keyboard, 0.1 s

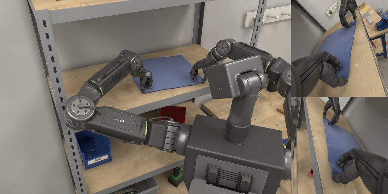R 239 624 1077, 0 100 1, -89 0 45, 28, tips 12 18 105, 17 59 105, 3 59 105, -10 59 102, -23 59 91. L -6 624 1006, 0 100 0, -51 0 -86, 28, tips 13 -18 105, 17 -59 105, 3 -59 105, -10 -58 103, -24 -59 92. Camera 2010, -1 55 83, 100 1 0

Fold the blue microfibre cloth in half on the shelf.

R> a2 x8 thumb 0 3 0 index 0 -2 0 middle 0 -2 0 ring 0 -2 0 little 0 -3 0 L> d1 w1 x8 thumb 0 -2 0 index 0 2 0 middle 0 2 0 ring 0 2 0 little 0 2 0
